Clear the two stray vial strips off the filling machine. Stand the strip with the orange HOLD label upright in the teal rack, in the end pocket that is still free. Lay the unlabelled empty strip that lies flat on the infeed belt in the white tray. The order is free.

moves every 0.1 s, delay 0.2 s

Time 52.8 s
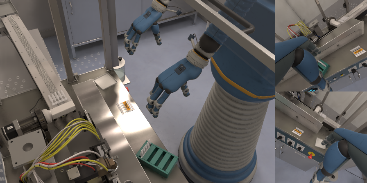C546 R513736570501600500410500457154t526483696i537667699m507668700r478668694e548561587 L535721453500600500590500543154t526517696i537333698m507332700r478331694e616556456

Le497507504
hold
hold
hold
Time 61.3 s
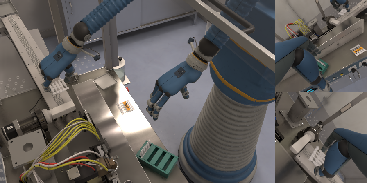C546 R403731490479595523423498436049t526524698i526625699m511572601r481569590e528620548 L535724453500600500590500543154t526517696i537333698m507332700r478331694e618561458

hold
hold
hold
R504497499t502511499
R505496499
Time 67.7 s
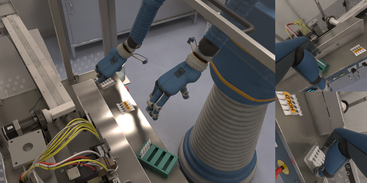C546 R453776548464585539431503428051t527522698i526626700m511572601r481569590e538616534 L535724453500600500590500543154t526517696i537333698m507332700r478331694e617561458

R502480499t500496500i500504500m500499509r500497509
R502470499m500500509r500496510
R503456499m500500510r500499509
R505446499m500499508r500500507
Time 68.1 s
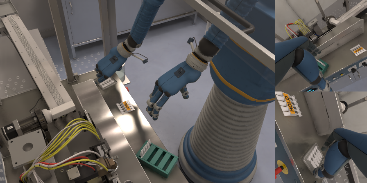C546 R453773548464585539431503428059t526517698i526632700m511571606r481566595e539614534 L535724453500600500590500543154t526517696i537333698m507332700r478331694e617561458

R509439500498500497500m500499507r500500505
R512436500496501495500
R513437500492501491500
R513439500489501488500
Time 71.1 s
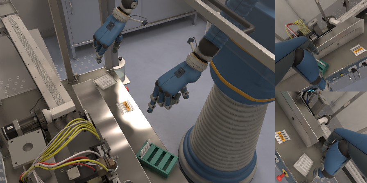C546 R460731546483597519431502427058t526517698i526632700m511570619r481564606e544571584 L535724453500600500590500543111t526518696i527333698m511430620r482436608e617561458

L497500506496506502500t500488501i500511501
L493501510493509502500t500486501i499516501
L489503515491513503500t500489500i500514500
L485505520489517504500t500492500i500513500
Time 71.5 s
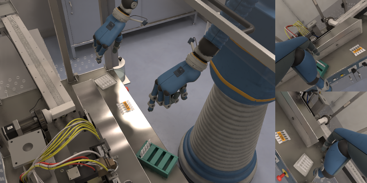C546 R460731546483597519431502427058t526517698i526632700m511570619r481564606e544571584 L534724454499600497592502540095t527507698i527344699m510430620r482436607e617561457

L483507524487519505500t500491500i500512500
L482508525486520505500t500489500i500507500e477520509
L481510527486520505500t500499500i500502500e475524499
L479512528487520505500t500493500i500510500m500500498r500500498e473529485
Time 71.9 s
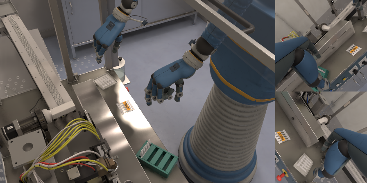C546 R460731546483597519431502427058t526517698i526632700m511570619r481564606e544571584 L528726459493599485597510522072t526494698i527362699m510430620r482436607e613564461

L478515528487520506500t500498500i500502500m501500500r500499500e471533482
L477518528487520506500t500496500m500500501e469537479
L476519528487521506500t500498500r500500501e468541476
L476519529487521505500e468542477
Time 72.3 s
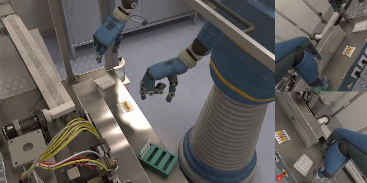C546 R460731546483597519431502427058t526517698i526632700m511570619r481564606e544571584 L521730467483595472599517498064t526488698i527367699m511430619r482435606e606571461

L475519529487521505500e470543480
L477520529487521506500t500499500e471544483
L477521528487521506500e473545484
L478522527487521506500e474548480
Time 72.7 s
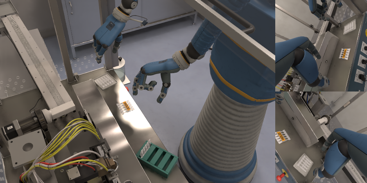C546 R460731546482597519431502427058t526517698i526632700m511570619r481564606e544571584 L512736476471588463594519473063t526486698i527365699m510430620r482435607e597582457

L478524525487521506500e475551475
L479526524488521506500e477549481
L481527522488521506500e479548485
L484526520487521506500e482547486
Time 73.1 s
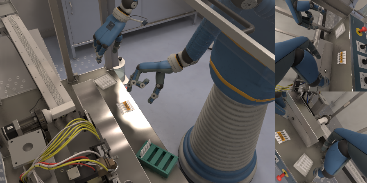C546 R460731546482597519431502427058t526517698i526632700m511570619r481564606e544571584 L503744485458580458584518449063t526486698i527365699m510430620r482435607e589595453

L486526519487521505500e484547483
L487526517487521505500e486549481
L488527515487521505500e488544486
L488527513488521505500e490541488
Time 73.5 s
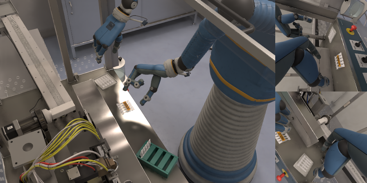C546 R460731546483597519431502427058t526517698i526632700m511570619r481564606e544571584 L497752492444571457569512429063t526486698i527365699m510430620r482435607e583608450

L489528511489519505500e491543486
L491529509490516504500e492543486
L494527506493512503500
L496522504495509502500
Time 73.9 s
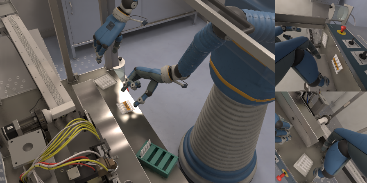C546 R460731546482597519431502427058t526517698i526632700m511570619r481564606e544571584 L491760497431562461552504415063t526486698i527365699m510430620r482435607e579620448

L499514502
L500507501
hold
hold
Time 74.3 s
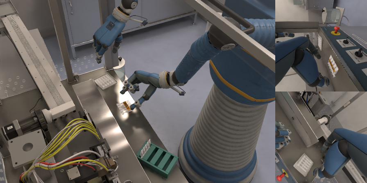C546 R460731546483597519431502427058t526517698i526632700m511570619r481564606e544571584 L489767499426558464543500410063t526486698i527365699m510430620r482435607e578629446

hold
hold
hold
L502497499
L503496498
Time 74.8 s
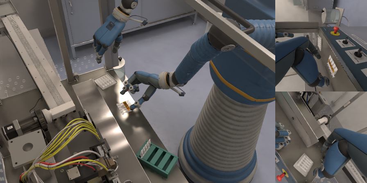C546 R460731546483597519431502427058t526517698i526632700m511570619r481564606e544571584 L489768499426558465543500410063t526486698i527365699m510430620r482435607e577630446

hold
L502497499
hold
hold
L501503500
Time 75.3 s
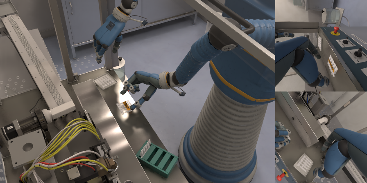C546 R460731546483597519431502427058t526517698i526632700m511570619r481564606e544571584 L489767498426558465543500410063t526486698i527365699m510430620r482435607e578630446

L501508501500500501500
L500517501
L500523502
L500526501e496532501
L501524501e497532499
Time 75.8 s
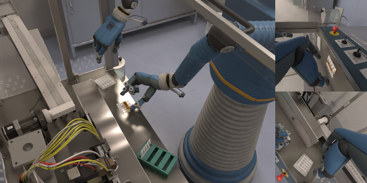C546 R460731546483597519431502427058t526517698i526632700m511570619r481564606e544571584 L489771498426557465543500410063t526486698i527365699m510430620r482435607e577632446

L502519501e498525499
L502512501
L502506501
hold
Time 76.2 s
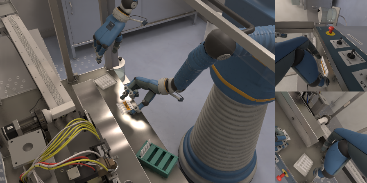C546 R460731546483597519431502427058t526517698i526632700m511570619r481564606e544571584 L489779499426557465543500410063t526486698i527365699m510430620r482435607e576641447

hold
hold
Lt501492500i500509500
Lt501488500i500513500
Lt501489500i500513500
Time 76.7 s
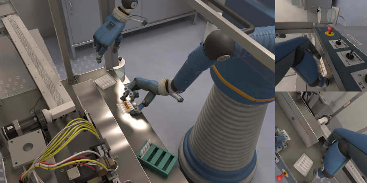C546 R460731546483597519431502427058t526517698i526632700m511570619r481564606e544571584 L489780499426557465543500410062t525486698i526365699m510430620r482435607e576642447

Lt501490500i500512500
Lt502500500i501502500m500500499r500500499
Lt502494499i501506499m500500496r500500496
Lt502489499i502511499m500501495r500500495
Lt502488499m500501495r500500495
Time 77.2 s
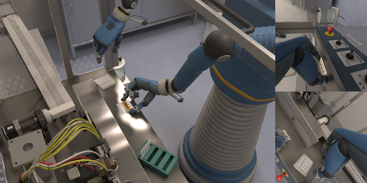C546 R460731546483597519431502427058t526517698i526632700m511570619r481564606e544571584 L489780499426557465543500410049t525478698i526376700m510430619r482435607e576642447

Lt502486499i502514499m500500495r500500495
L502496499t502485499m501500495r500499495
L502493499m501500495r500499496
L501485500m500500495r500499496
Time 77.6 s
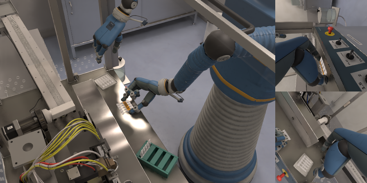C546 R460731546483597519431502427058t526517698i526632700m511570619r481564606e544571584 L489780499426557465543501410048t525477698i526377700m511431613r482435600e576642447

L501476500m500500495r500499496
L501469500m500500495r500499496
L501466500e504475496
L501471500m500498497r500498497e504479496
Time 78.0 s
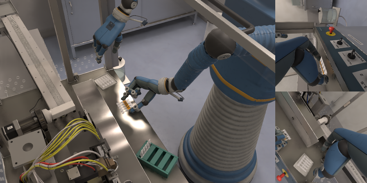C546 R460731546483597519431502427058t526517698i526632700m511570619r481564606e544571584 L489777499426557465543501410048t526477698i527377700m511430606r481434594e576639447

L501478500
L501487499
hold
hold
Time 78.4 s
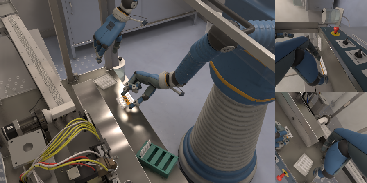C546 R460731546483597519431502427058t526517698i526632700m511570619r481564606e544571584 L489768499426558465543500410049t526477698i527377700m511429602r481432590e577631446

hold
hold
L502496499501499501500
L503493498504497500500
L503487497507494500500
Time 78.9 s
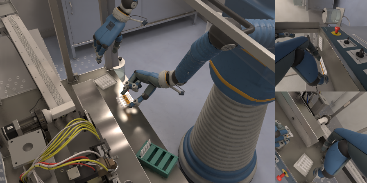C546 R460731546483597519431502427058t526517698i526632700m511570619r481564606e544571584 L489766499426557465543500410049t526477698i527377700m511428601r481431590e578629446

L504482495511491499500
L507478493515487499500
L509476489517485499500
L511475486519484500500
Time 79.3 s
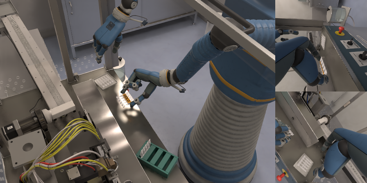C546 R460731546483597519431502427058t526517698i526632700m511570619r481564606e544571584 L490763498429561465549507413049t526477698i527377700m511428601r481431590e578628443

L513475481519483499500
L514475477519483499500e514502461
L515474473519483499500e517501457
L517475469519483500500e519502456
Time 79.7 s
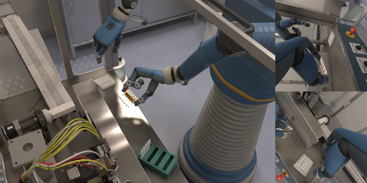C546 R460731546483597519431502427058t526517698i526632700m511570619r481564606e544571584 L494755493437570466566525429049t526477698i527377700m511428601r481431590e583626431

L520476467519483500500e522502454
L521478465519483500500e524503454
L521479463519483499500e527503453
L521480460519483499500e529503454
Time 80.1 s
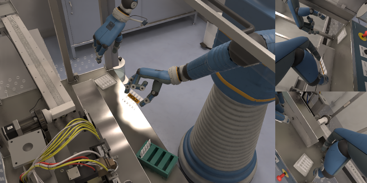C546 R460731546483597519431502427058t526517698i526632700m511570619r481564606e544571584 L499749485443577471576536447049t526477698i527377700m511428601r481431590e588626419

L521481457519482499500e532504454
L522483455519482499500e534505455
L523485453519483499500e538506454
L524487452519483499500t500486498i501514498e541506454
